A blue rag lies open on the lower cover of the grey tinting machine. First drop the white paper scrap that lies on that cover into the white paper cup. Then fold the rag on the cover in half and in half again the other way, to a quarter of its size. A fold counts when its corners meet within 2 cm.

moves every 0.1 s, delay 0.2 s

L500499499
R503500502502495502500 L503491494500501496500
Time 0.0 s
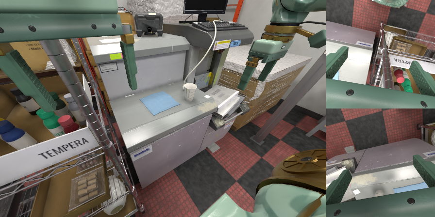C539 R575545338500600501414501449110e613495277 L474527290500600500414500450110e419489245

R507499506506486504500 L507477485500502490500
R510500510511476506500 L508462474501503484500
R511500514515469506500 L507451464501504480500
R509501516517465505500 L501446458501505479500
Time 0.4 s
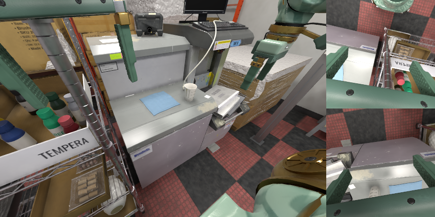C540 R576545340497600505419501442110e616499276 L475522287507600500413506451110e417488244

R507501517518464503500e518550505 L494446456501506479500
R504501517519464501500e513545505 L487450454502507481500
R502501518520465499500e508537504 L481453452502507483500
R501501518521466497500e506531501 L476457449503506484500
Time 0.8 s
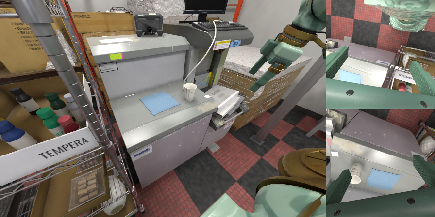C539 R581545347481595525460516410110e626520277 L475498269539592500416535459110e406488235

R500501518522467495500 L472462448503506486500
R500502521521468490500 L469468447504506487500
R502506526520471484500 L467473445504506489500
R504508532519475478500 L466478444505506490500
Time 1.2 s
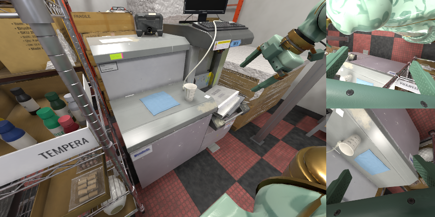C539 R582546355469586541508545411110e628534278 L464481248558581501423555469110e395491222

R504509535517477472493 L465483443506505491500e480515463
R503506538515480470500 L465490442506504493500e482518461
R502501543515481469484 L465495440506504494500e484520461
R501497551513484471500 L463503446505502493500e483527463
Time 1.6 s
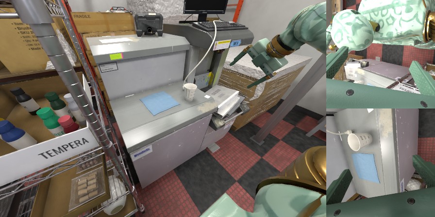C539 R583550369480583552555553436103e627538284 L450473224569572503430568479110e386497208

R501495559511487474483 L460512453504498492500e483534459
R499496564508490475500 L457524477499493491500
R496498565506491474485 L458534506492488489500
R493501560505491474500 L461543527486485489500
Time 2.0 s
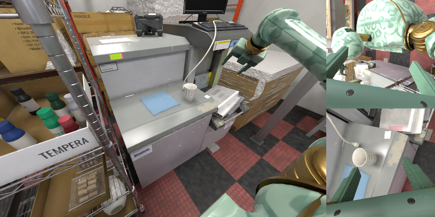C539 R584549388497578562583536457075e619539301 L436474205576565508437576485110e378509191

R492502548503492476500e465502533 L465548533484484490500
R495501529502496484500e477499519 L470552529482484492500
R498499511502499493500 L474557524481483493500
L479561519479483494500
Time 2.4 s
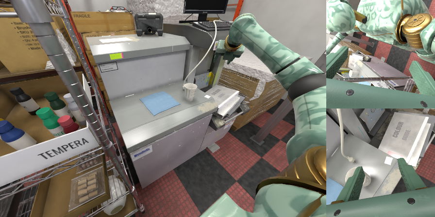C540 R582549412516573567596506471060e603541318 L420491212584553514455581462110e375528176

L483564513478484495500
R501501500500500500500 L488567505476485496500
L493568496475486497500e521511465
L499567486473486497500e524509466
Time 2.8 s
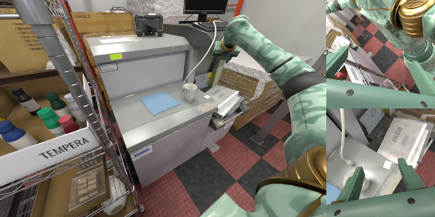C539 R581549416519571568596500472060e601541321 L409520222585549519479565427110e380539160

L504565479472487497500e526504468
R500499500 L510561472471488498500e529499468
L516556465470490499500e530495471
L518546463473492499500e529492475
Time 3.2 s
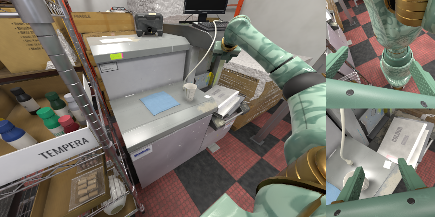C539 R581549415519571568596500473060e601541321 L409548216585550516499531405110e391541145

L518534467477493499500e526491480
L512519478485496500500
L505507490493499501500
hold
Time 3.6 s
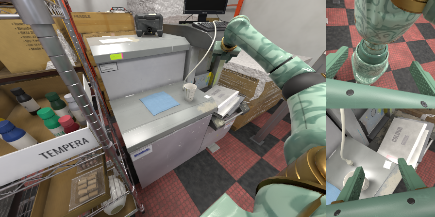C539 R581549416519571568596500473060e600541321 L416566203585552508511498401110e403539134

hold
hold
R501501500 L500501500
R500506500e500509501 L500506501e501494502
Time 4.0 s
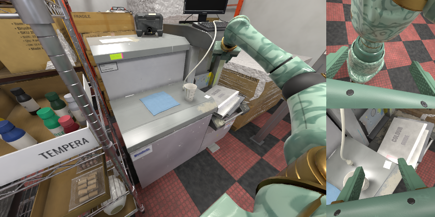C539 R581549416519571568596500473060e600541321 L417567201584553505512492401110e405538133

R500513500e499517503 L500511501e502492504
R500519501e499523504 L499516501e503496505
R500522502e499526504 L499520500500500499500e503501505
R500526500e501527503 L500525500e502503506
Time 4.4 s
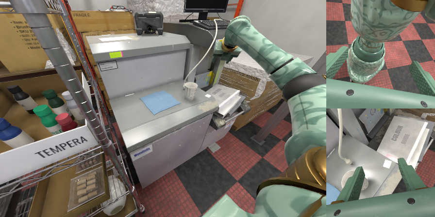C539 R581550415519571568596500473060e601542321 L418567200584553505511492401110e405533133

R500527500e502526502 L500526500e502504507
R500524500499500500500e501524502 L500523500e503506506
R500520500e500522503 L500519500e504508506
R500519500e501522503 L500519499499500500500e504509506
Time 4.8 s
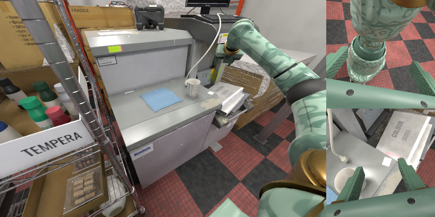C539 R584552412520571568596500473060e604543318 L420569196585552505511492401110e409525132

R501521500e502523502 L500521499e504509507
R500523500e502523502 L500522500e504509507
R500521500e501522502 L500520500e505510507
R500520500e501522502 L500520500e505510507
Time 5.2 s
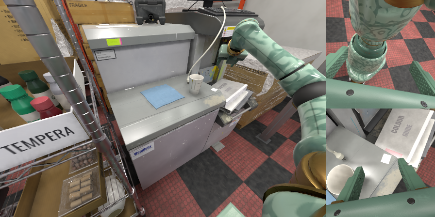C539 R586552408520571567596499473060e606543315 L422569192585552505512491401110e413519130

R501522500e502522502 L500521500e505510508
R501523500e502523502 L500522500e505510509
R501523500e502523501 L500522499e506510509
R501521499e502521501 L501521499e506510509
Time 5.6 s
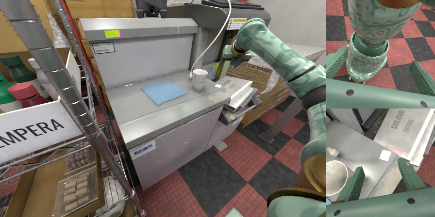C539 R589551403520571567596499473060e610543311 L425568188585552505512491401110e417513129

R501521499e502520501 L501521499e505510510
R500520499e502519501 L500521499e505509510
R501520500e502518500 L500521499e505509511
R501521499e503518499 L501521499e506509511
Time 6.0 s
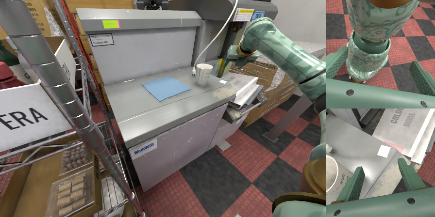C539 R591550398520571568596499473060e614542307 L427567183585552505512491401110e422508129

R501519499e503517499 L501519499e507508512
R501514499500500501500e502517500 L500515499501500501500e509506513
R501508498e501512500 L500510499e508503511
R502503498e501505499 L501504499e504501506
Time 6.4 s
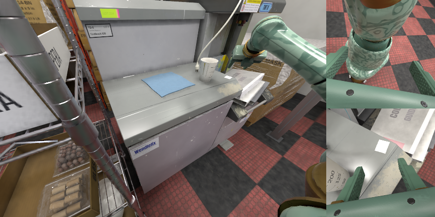C539 R594549394520571568596499473060e618541302 L430567179585552505512491401110e427503129

R501499498501501500500e501500499
R500499499
R500501500500500500500
hold
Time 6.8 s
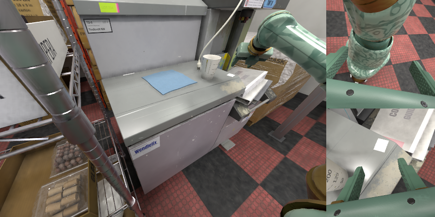C539 R596546391520571568596500472060e619540300 L432564176584553506512492401110e431499130

R501501501500500500494
R502505507498500501500
R504510515496500501487
R507516524494500501500
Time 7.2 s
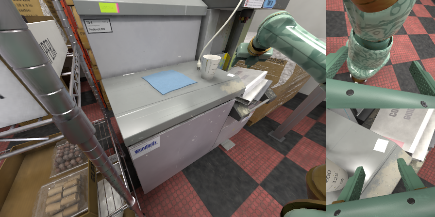C539 R596547392520571568596500472054e619540300 L432565176585553506512492401110e431499130

R509520530493500501491
R509521532493500502500
R509521532493500502492
R509520530493500501500
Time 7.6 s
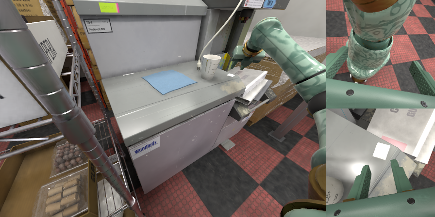C539 R599554402517577561596500473036e612546308 L431565176585553506512492401110e431499130

R508520527494500501500
R505518517496500500500
R503515507
R502511502
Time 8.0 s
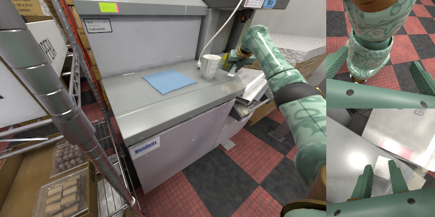C539 R603563414514584552596501473028e597548319 L432565176585553506512492401110e431499130

R501509501501500500500
R500505500
hold
hold
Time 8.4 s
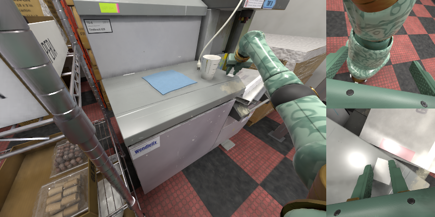C539 R603567416514584553596501473028e596549321 L431565176585553506512492401110e431499130

R501505500499500500493
R501504500499500500490
R501504500499500499492
hold
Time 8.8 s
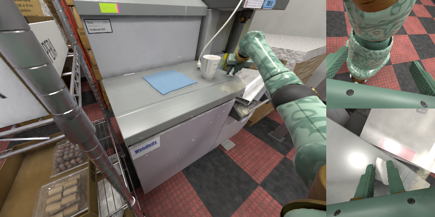C539 R603567415514584553596501473019e596549320 L432565176585553506512492401110e431499130

R501504501
R501504501499500500495
L501500500
R501504500499500500497
